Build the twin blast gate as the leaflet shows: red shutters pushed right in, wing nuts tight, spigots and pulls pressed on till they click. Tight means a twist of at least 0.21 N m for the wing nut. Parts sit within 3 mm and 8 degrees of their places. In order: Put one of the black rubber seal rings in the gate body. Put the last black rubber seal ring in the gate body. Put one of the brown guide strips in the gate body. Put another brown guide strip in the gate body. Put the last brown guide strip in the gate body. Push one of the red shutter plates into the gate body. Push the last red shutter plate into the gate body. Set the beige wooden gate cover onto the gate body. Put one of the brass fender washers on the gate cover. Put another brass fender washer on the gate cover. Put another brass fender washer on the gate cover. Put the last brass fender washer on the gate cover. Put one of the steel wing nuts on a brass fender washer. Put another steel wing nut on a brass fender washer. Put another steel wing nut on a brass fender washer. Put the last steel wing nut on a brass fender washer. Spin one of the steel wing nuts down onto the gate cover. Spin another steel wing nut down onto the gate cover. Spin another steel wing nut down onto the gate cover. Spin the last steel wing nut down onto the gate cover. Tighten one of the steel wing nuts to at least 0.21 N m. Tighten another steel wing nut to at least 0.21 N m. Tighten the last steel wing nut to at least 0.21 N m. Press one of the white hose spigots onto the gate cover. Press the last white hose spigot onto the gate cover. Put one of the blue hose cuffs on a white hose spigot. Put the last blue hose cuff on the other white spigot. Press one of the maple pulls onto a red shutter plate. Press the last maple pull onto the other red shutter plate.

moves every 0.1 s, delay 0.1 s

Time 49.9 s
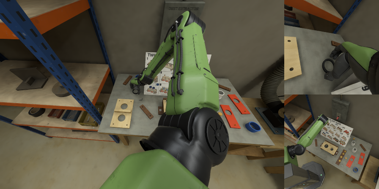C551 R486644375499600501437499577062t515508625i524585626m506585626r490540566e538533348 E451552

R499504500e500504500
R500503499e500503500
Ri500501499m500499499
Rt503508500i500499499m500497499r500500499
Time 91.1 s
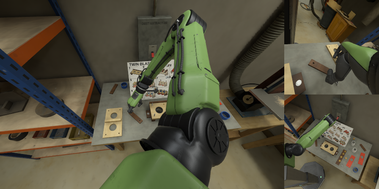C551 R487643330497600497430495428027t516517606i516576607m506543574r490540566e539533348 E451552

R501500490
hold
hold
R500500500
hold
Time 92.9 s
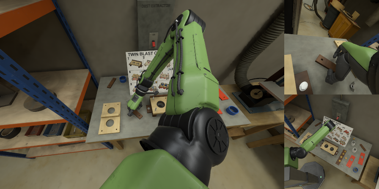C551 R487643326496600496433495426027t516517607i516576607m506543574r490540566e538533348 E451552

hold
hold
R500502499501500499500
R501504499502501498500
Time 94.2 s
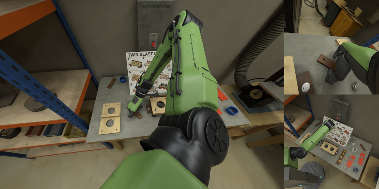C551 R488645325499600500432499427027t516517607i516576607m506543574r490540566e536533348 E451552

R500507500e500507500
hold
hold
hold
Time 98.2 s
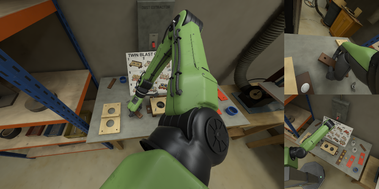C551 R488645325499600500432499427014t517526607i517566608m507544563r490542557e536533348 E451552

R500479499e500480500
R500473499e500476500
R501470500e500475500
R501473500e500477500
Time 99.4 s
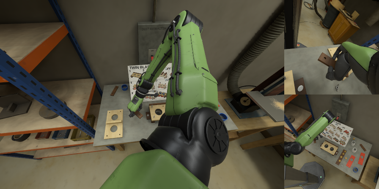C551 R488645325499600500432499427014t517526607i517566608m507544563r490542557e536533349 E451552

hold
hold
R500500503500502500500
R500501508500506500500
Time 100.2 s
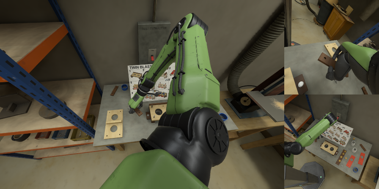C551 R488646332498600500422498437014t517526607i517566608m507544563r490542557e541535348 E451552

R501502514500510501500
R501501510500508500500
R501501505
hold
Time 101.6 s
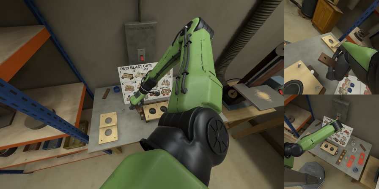C551 R489647337498600500414498448014t517526607i517566608m507544563r490542557e544537348 E451552

B500500428
R500500500500501500500 B500500431
B500500436
B500500446
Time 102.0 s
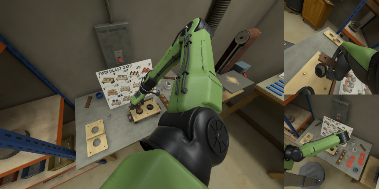C551 R489647337497600500414498449014t517526607i517566608m507544563r490542557e544538348 E451552

B500500459
B500500475
R498499499500499500500 B500500490
hold
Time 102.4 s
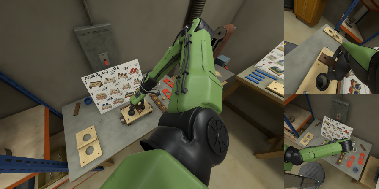C551 R489647337497600500414498449014t517526607i517566608m507544563r490542557e547538347 E451552

hold
hold
hold
hold
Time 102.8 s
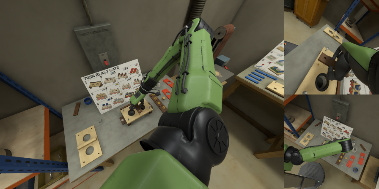C551 R489647337497600500414498448014t517526607i517566608m507544563r490542557e547538347 E451552

R499499500
hold
R499499499
hold
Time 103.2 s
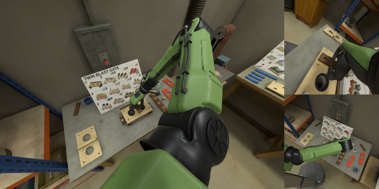C551 R489647337497600500414498448014t517526607i517566608m507544563r490542557e547537347 E451552

hold
hold
R500502500
R500509500e500509500
R500517500e500517500
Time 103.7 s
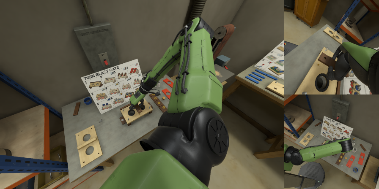C551 R489647337497600500414498448014t517526607i517566608m507544563r490542557e547537347 E451552

R499522500e500521500
R499521500e499521500
R499515500e499516500
hold
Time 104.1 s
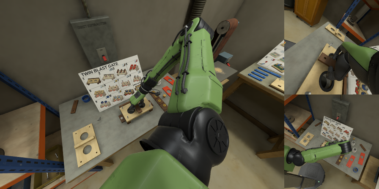C551 R489647337497600500414498448014t517526607i517566608m507544563r490542557e547537347 E451552

R500501500
hold
hold
hold
hold
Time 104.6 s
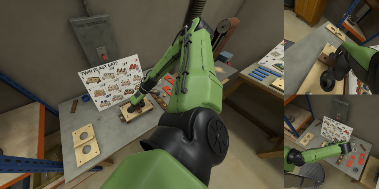C551 R489647337497600500414498448014t517526607i517566608m507544563r490542557e547537347 E451552

R500505499e500505500
R500510499e500510500
R499511500e499511500
R499506500
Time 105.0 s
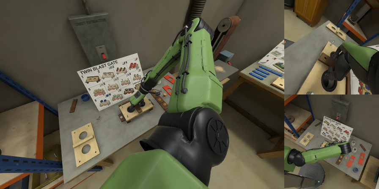C551 R489647337497600500414498448014t517526607i517566608m507544563r490542557e547538347 E451552

hold
hold
hold
Rt500503499i501495498m500501500r500501499
Rt500501499i500498499m500501500
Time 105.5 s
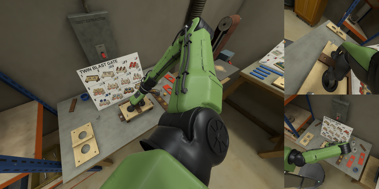C551 R489647337497600500414498448014t517526607i517566608m507544563r490543556e547537347 E451552

Rt500499500i500501500m500499500r500499500
Rt500498500i500502500m500499500r500499501
Rt500496500i500503500
Rt499495500i499504500
Rt498492500i498510499m500500505r500499504
Rt499495500i499510499m500499507r500499505
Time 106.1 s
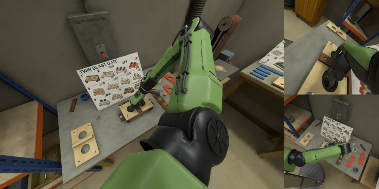C551 R489647337497600500414498448018t517523607i517568608m507544563r490542557e547537347 E451552

Rt499497500i499506499m500499507r500498506
Rt500499500i500501500m500500506r500499505
Ri500498500m500500504r500500504
Rm500501503r500500503
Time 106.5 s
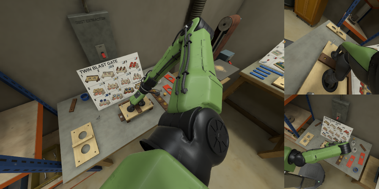C551 R489647337497600500414498448028t516517607i516578607m507543571r490540563e547537347 E451552

Rt501499500
hold
hold
R500498500
R500492500e500493500
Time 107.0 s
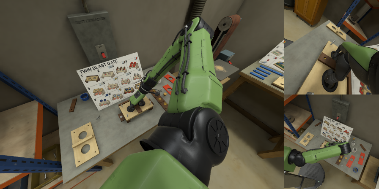C551 R489646337497600500414498448028t516517607i516576607m507544574r490540566e547537347 E451552

R500484500t500501500e500484500
R500477500e500479500
R501474499e500477500
R501476499e500477500
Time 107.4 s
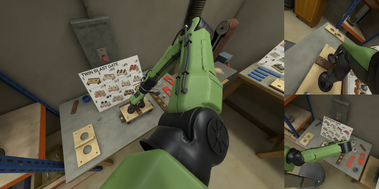C551 R489646337497600500414497448027t516518607i516576607m507544574r490540566e547538347 E451552

R501481500e500480500
R501489500e500489500
hold
hold
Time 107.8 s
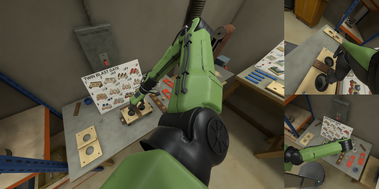C551 R489647337497600500414498448027t516518607i516576607m507544574r490540566e547537347 E451552

hold
hold
hold
B500500503
B500500511
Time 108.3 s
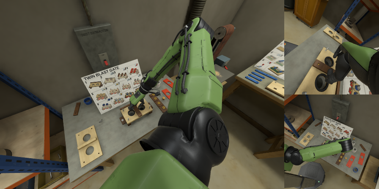C551 R489646337497600500414498448027t516518607i516576607m507544574r490540566e547537347 E451552

B500500522
B500500532
B500500541
B500500550
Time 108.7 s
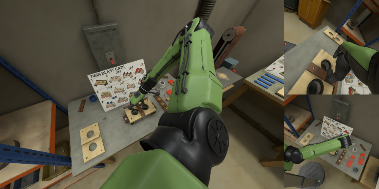C551 R489646337497600500414497448027t516518607i516576607m507544574r490540566e549537346 E451552

R499500499 B500500559
R499500499500499500500 B500500565
B500500571
R499500500 B500500576
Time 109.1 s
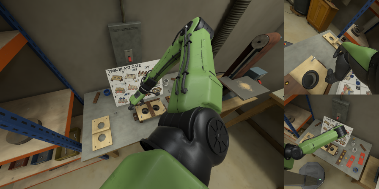C551 R489646337497600500415497448027t516518607i516576607m507544574r490540566e550537346 E451552

B500500579
B500500581
B500500582
B500500581
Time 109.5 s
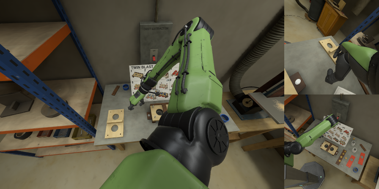C551 R489646337497600500415498448027t516518607i516576607m507544574r490540566e547537347 E451552

B500500579
B500500576
B500500571
B500500565
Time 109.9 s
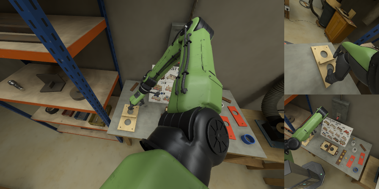C551 R489646337497600500415498448027t516518607i516576607m507544574r490540566e550537346 E451552

B500500559
B500500551
B500500541
B500500532
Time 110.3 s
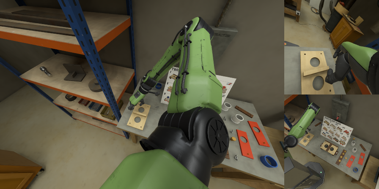C551 R489646337497600500415498448027t516518607i516576607m507544574r490540566e549537346 E451552

B500500522
B500500512
R501501500500501500500
hold
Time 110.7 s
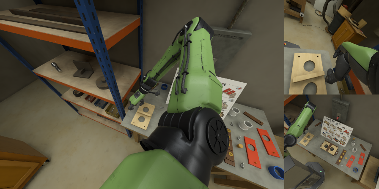C551 R489646337497600500415498448027t516518607i516576607m507544574r490540566e547537347 E451552

R500500500
hold
hold
hold
R501501505501502499500
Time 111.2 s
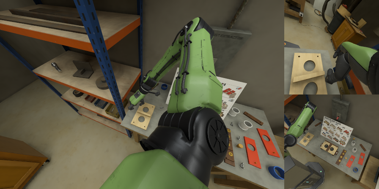C551 R489647337497600500414498449027t516518607i516576607m507544574r490540566e547537347 E451552

R502503512502505499500
R503504518502509498500
R504505523503511498500
R506506528504513497500
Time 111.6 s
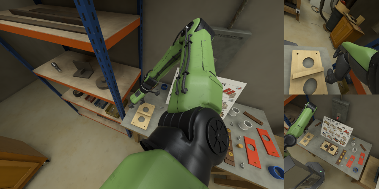C551 R490648342499600502411500455027t516518607i516576607m507544574r490540566e548538347 E451552

R508507532505514497500
R509506532505515497500
R509505531505515497500
R509504530504515498500
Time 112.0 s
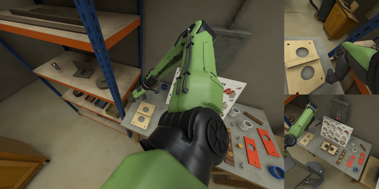C551 R493650355504600508404506474027t516518607i516576607m507544574r490540566e550539346 E451552

R510503531504515498500
R511502531505515498500
R512502531505515499500
R513501530505515499500
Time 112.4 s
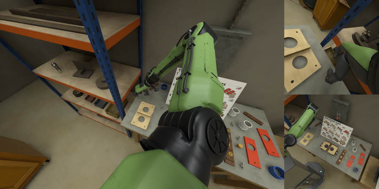C551 R498652369510599513401510497027t516518607i516576607m507544574r490540566e552541346 E451552

R514501529505515499500
R516501528505515499500
R517501528505515499500
R519500528505515500500
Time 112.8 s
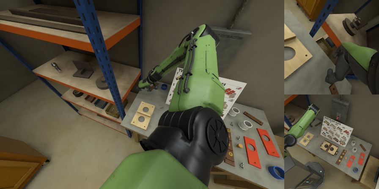C551 R504652381514598517403511520027t516518607i516576607m507544574r490540566e554542345 E451552

R519498529505515500500
R520497529506515500500
R520496528506515500500
R520496526506515501500
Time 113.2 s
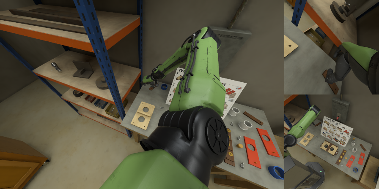C551 R513651394518596520409508542027t516518607i516576607m507544574r490540566e556544344 E451552

R520495525506514501500
R518494523505513501500
R516494521505512501500
R513495516504509501500
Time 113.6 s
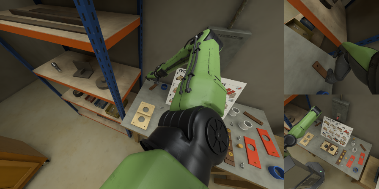C551 R521649405521595523420503560027t516518607i516576607m507544574r490540566e558545344 E451552

R510497510503507501500
R506498505
hold
hold
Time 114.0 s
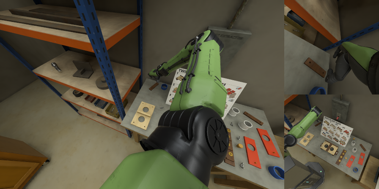C551 R526648410522594525427499568027t516518607i516576607m507544574r490540566e559546343 E451552

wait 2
R500500500
R500505500e500505500
R500512500e500513500
R500520500e498518501
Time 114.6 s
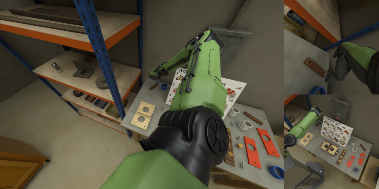C551 R526648410522594525427499568027t516518607i516576607m507544574r490540566e559546343 E451552

R500526500e495521502
R500529501e493521503
R499526501e496522502
R499524501e499522500
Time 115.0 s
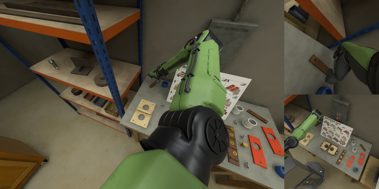C551 R527649410523594524427500569027t516518607i516576607m507544574r490540566e558546344 E451552

R499520501e504523498
R500513501e505517498
hold
hold
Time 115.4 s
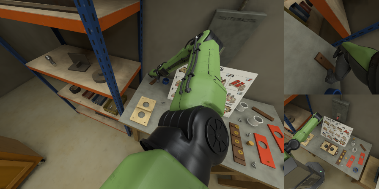C551 R526648410522594525427499568027t516518607i516576607m507544574r490540566e559546343 E451552

hold
hold
R500500499
R500502499
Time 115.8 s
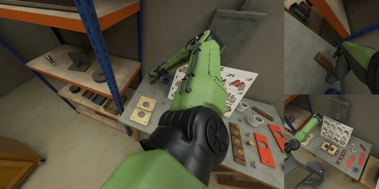C551 R526648410522594525427499568027t516518607i516576607m507544574r490540566e559546344 E451552

R500508500e500508500
R500514500e499514500
R499515500e499515500
R499509501e500509500
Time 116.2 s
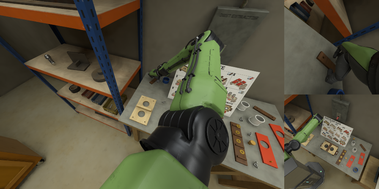C551 R526648410522594525427499568027t516518607i516576607m507544574r490540566e559546343 E451552

R500502500e500503500
hold
hold
hold
